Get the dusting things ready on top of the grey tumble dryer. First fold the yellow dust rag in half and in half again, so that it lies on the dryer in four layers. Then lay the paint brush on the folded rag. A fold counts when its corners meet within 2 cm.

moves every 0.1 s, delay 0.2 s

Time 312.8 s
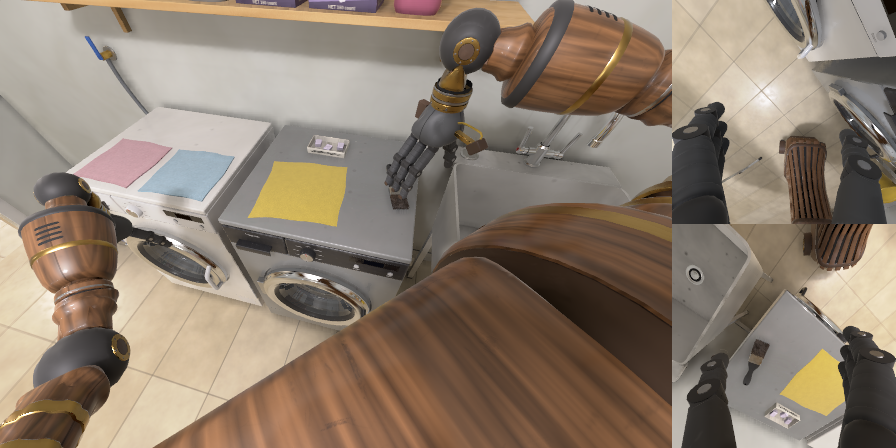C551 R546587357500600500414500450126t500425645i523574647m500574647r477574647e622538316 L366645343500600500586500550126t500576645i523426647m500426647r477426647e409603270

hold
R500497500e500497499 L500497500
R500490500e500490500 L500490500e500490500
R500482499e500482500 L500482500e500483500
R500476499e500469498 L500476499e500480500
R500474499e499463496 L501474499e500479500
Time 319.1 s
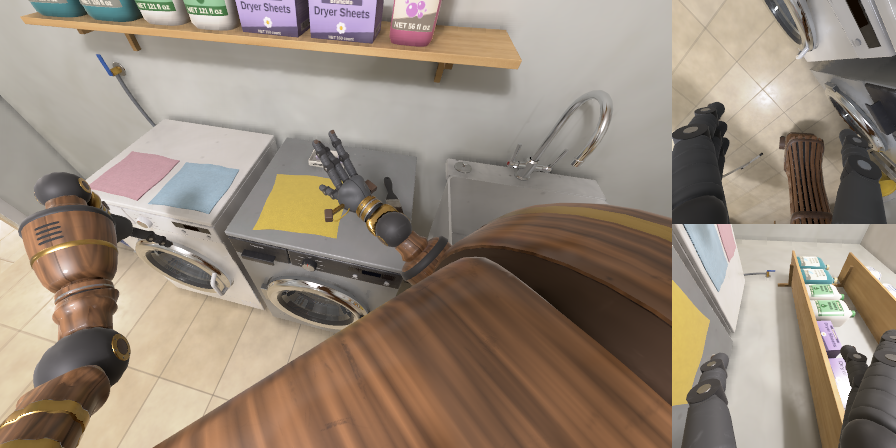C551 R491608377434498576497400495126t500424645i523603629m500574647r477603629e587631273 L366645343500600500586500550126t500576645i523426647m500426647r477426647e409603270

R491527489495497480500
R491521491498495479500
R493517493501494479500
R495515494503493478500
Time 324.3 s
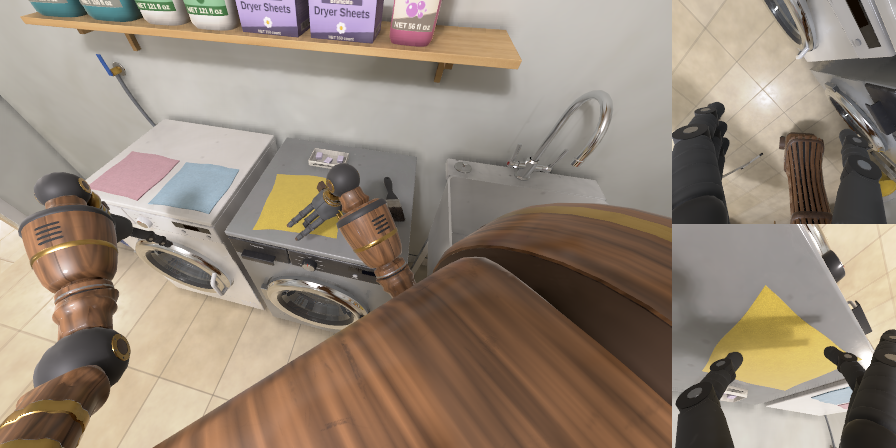C551 R489650380476592531420499440093t500442645i523602629m500553646r477602629e544634297 L366645343500600500586500550126t500576645i523426647m500426647r477426647e409603270

R499508509497500498500t500505499i500500499m500496500r500500499
R499508509497500498500t500508499m500496500
R499508508498500498500t500502500i500501499m500495500r500501499
R500509506498500498500t500507500i500499500m500484498r500499500
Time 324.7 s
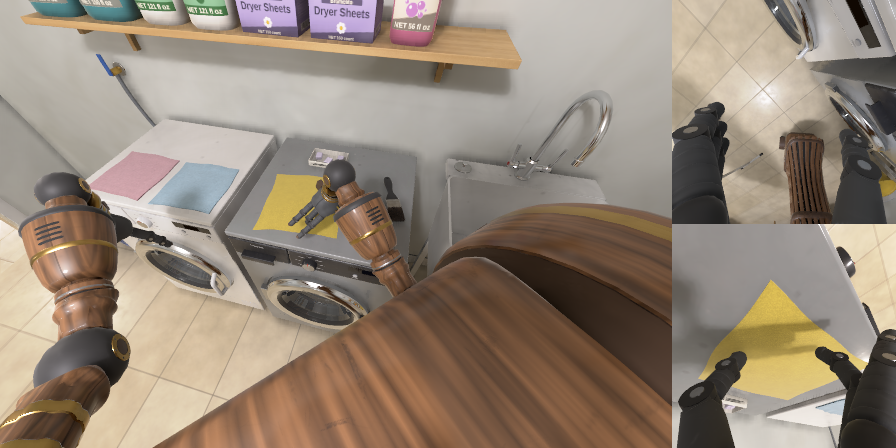C551 R489654384479594526420498440079t500448645i523600632m500545647r477600632e542633302 L366645343500600500586500550126t500576645i523426647m500426647r477426647e409603270

R500510504t500503500i500503497m500501500r500503497
R500512502t500504500m500505500
R500513500t500502500i500504496r500504496
R500512500
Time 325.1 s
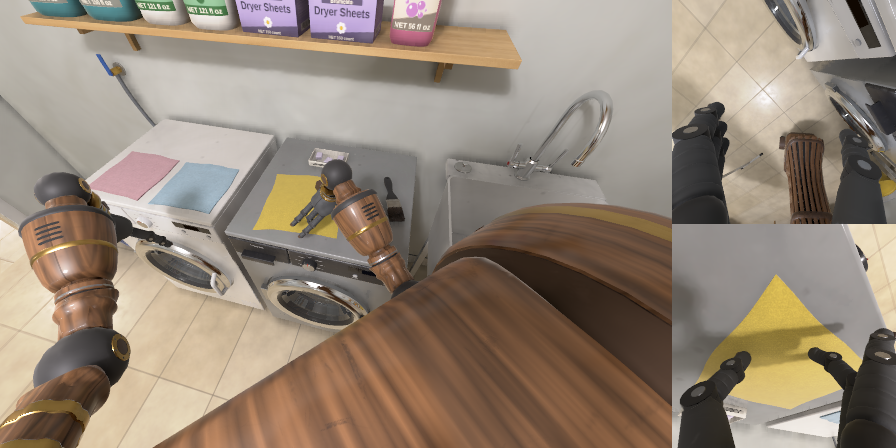C551 R489659386480595524420499440071t500452645i523598634m500541647r477598634e542632302 L366645343500600500586500550126t500576645i523426647m500426647r477426647e409602270

R500509500
R500505500
R500502500
Ri500504497r500504497
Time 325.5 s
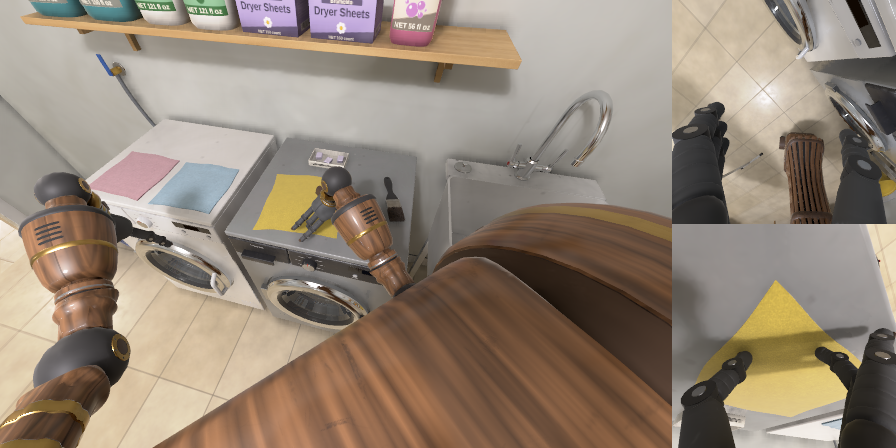C551 R488663386480595524420499440073t500453645i523597634m500544647r477597634e542633301 L366645343500600500586500550126t500576645i523426647m500426647r477426647e409603270

hold
R500501499499500500500t500501499
Ri500504496r500504496
hold
Ri500504497r500504497
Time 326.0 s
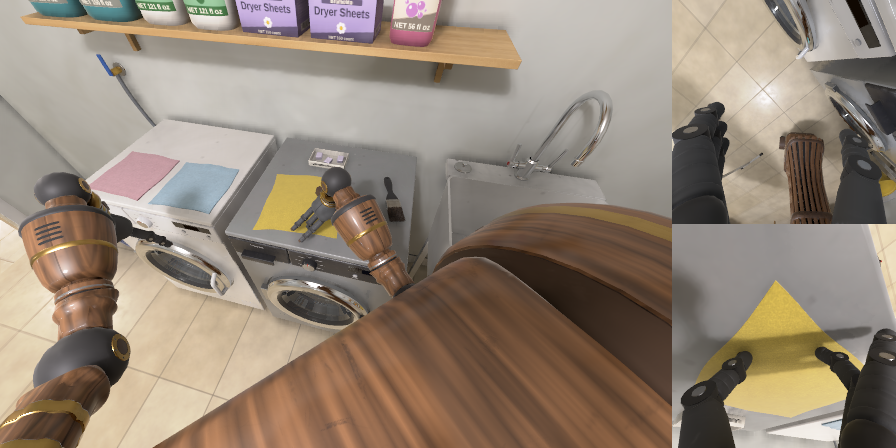C551 R488663386481595524420499440073t500453645i523599632m500544647r477599632e542633301 L366645343500600500586500550126t500576645i523426647m500426647r477426647e409603270

R500501500t500501500i500502498r500502498
R500502500i500504496r500504496
R500503500i500502498r500502498
Rt500502500
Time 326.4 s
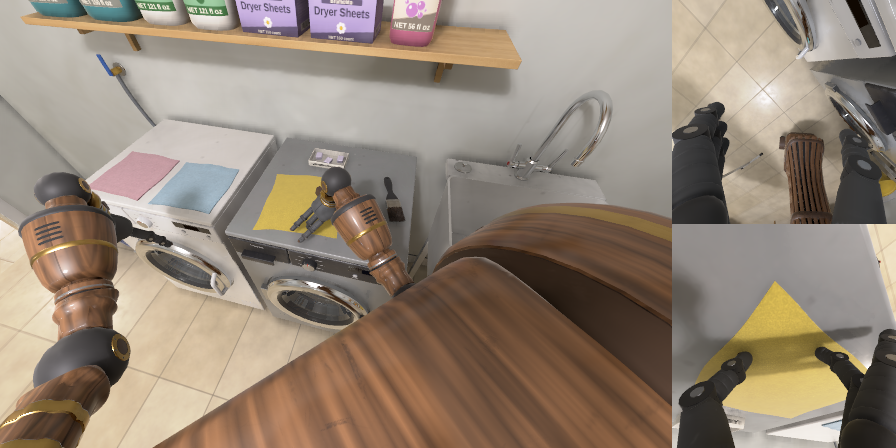C551 R488663386480595524420499440072t500454644i523601630m500544646r477601630e542633302 L366645343500600500586500550126t500576645i523426647m500426647r477426647e409603270

Rt500502501
hold
R501503499
R502503497500501501500
R505503494501502501500
R509503490501503502500
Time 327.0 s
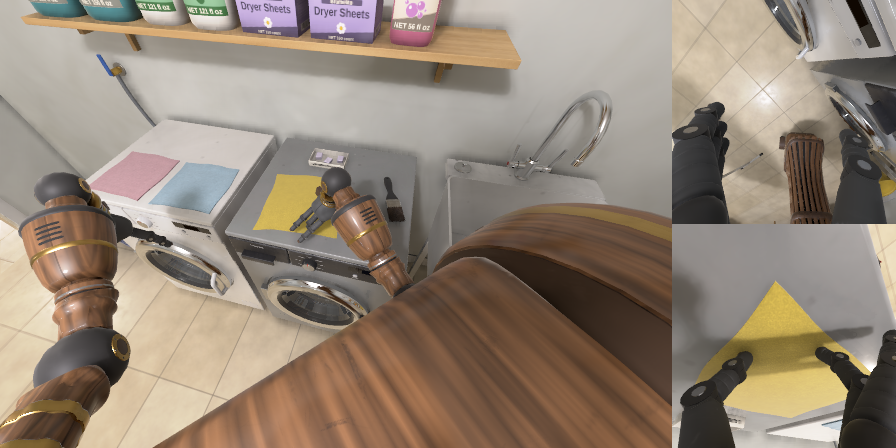C551 R489663386480595525420499441072t500454645i523603629m500544646r477603629e542633301 L366645343500600500586500550126t500576645i523426647m500426647r477426647e409603270

R512503486502505502500
R513503484502505502500
R513503484502505502500
R512503485502505502500 L500500500
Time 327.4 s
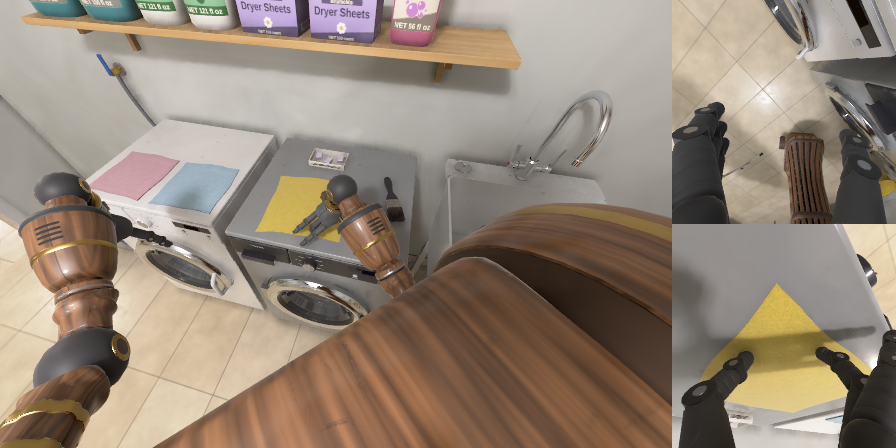C551 R493663381480593530416499445071t500455645i523603629m500544646r477603629e548636294 L366645343500600500586500550126t500576645i523426647m500426647r477426647e409602270

R511503486502505502500t500499500
R509503489501504502500
R506503493500503502500
R504503496
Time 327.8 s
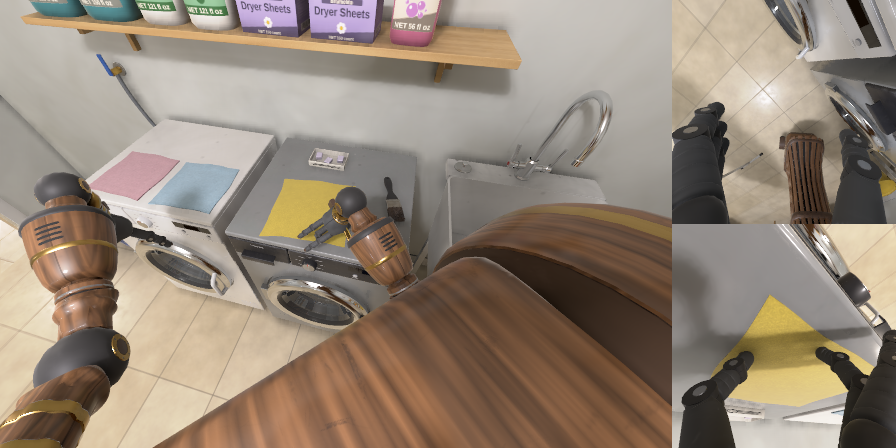C551 R497663376479591535413499451072t500455645i523603629m500544646r477603629e554637287 L366645343500600500586500550126t500576645i523426647m500426647r477426647e409603270

hold
R501503499499500500500t500499500
hold
hold
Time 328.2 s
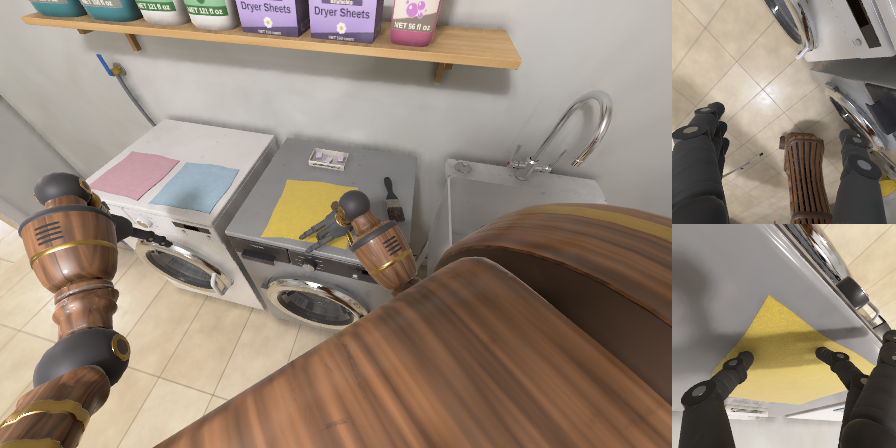C551 R498663375479591536413499451072t500455645i523603629m500545646r477603629e555637286 L366645343500600500586500550126t500576645i523426647m500426647r477426647e409603270

R501499499
R501493499t500498500
R500484501
R499477503t500497500m500502500
R497473505501500501500t500498500
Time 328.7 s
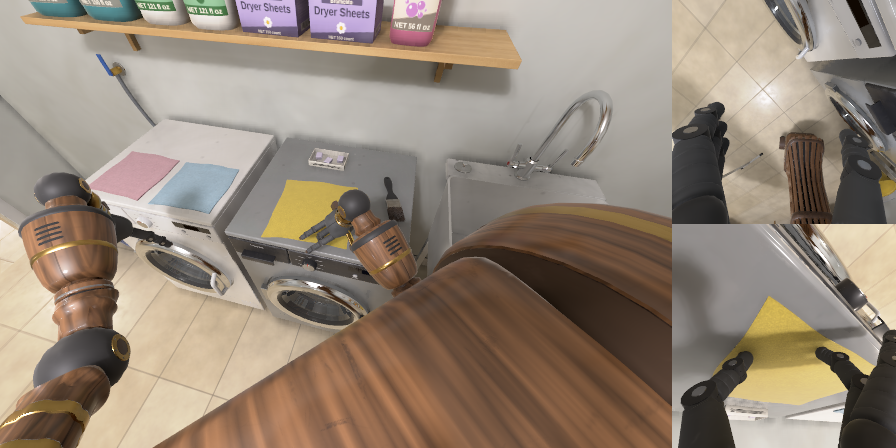C551 R498661374479591535412499452073t500454645i523603629m500544647r477603629e555637287 L366645343500600500586500550126t500576645i523426647m500426647r477426647e409603270

R495471507502500501500t500496500m500504500
R495471509503500501500t500497500
R494472511503501501500t500496500m500504500
R494471511503501501500t500496500m500504500
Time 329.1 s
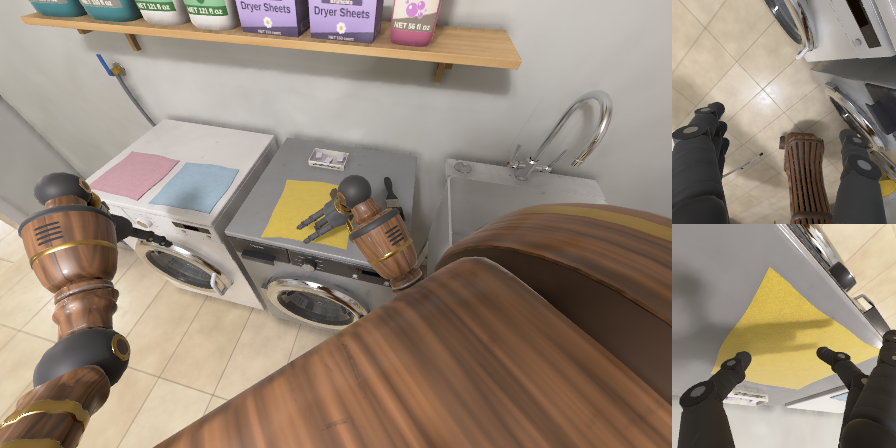C551 R497650376478590537412499452077t500452645i523603629m500546647r477603629e553636292 L366645343500600500586500550126t500576645i523426647m500426647r477426647e409603270

R494471510503500501500
R494473510503500501500t500496500m500504500
R495476510503500501500
R496481507502500501500t500497500m500503500
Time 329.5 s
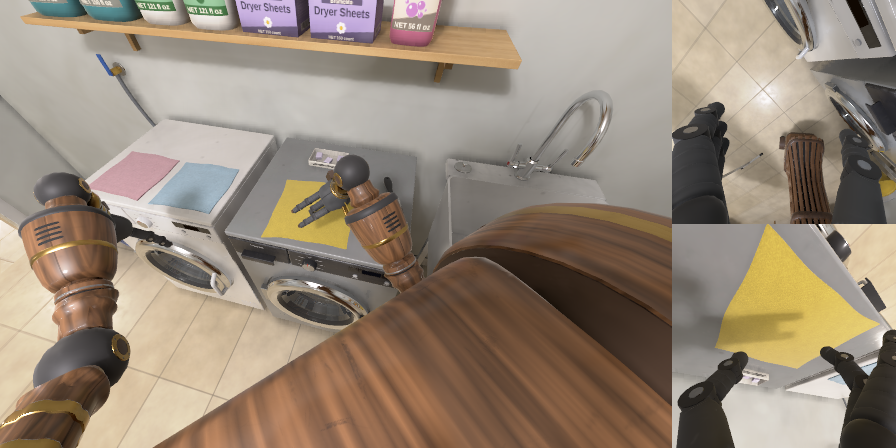C551 R494636382477588542412500452085t500447645i523603629m500551647r477603629e548633301 L366645343500600500586500550126t500576645i523426647m500426647r477426647e409603270

R498487504
R499494502
hold
hold
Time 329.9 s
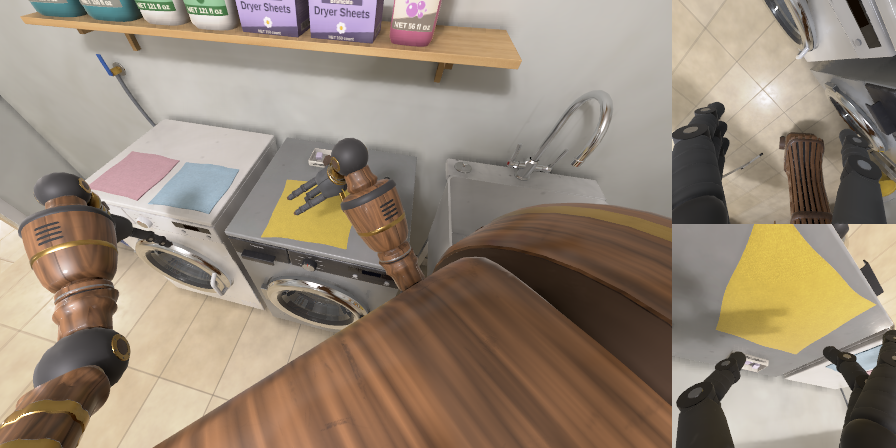C551 R493629385476587544412500452091t500445645i523603629m500554647r477603629e546631305 L366645343500600500586500550126t500576645i523426647m500426647r477426647e409603270

R497502500499501500500t500501500m500499500
R492504500498503500500t500503500m500497500
R486507500496506499500t500508500i500498502m500491500r500498502
R481510501494508499500t500503500i500500501m500497500r500500501
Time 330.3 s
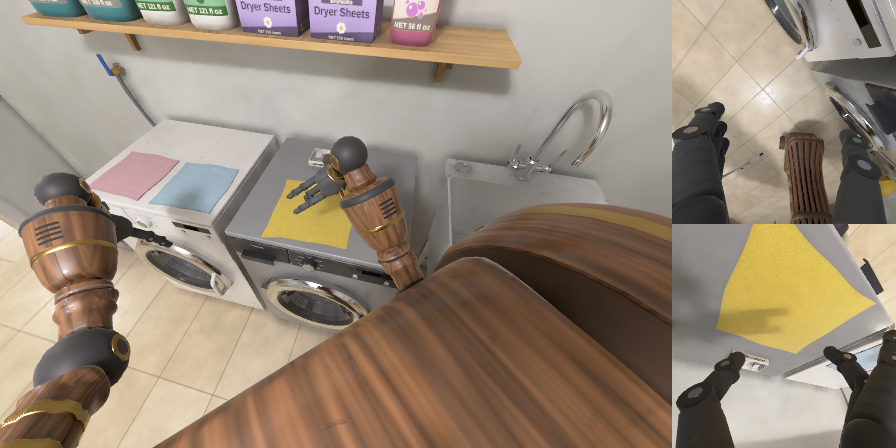C551 R491630385477587543412499453091t500445645i523603629m500554647r477603629e543631304 L366645343500600500586500550126t500576645i523426647m500426647r477426647e409603270

R478511501493509499500t500503500m500497500
R477512500493509499500m500497500
R477512500493509499500t500502500
R477512501492509499500t500503500m500495500
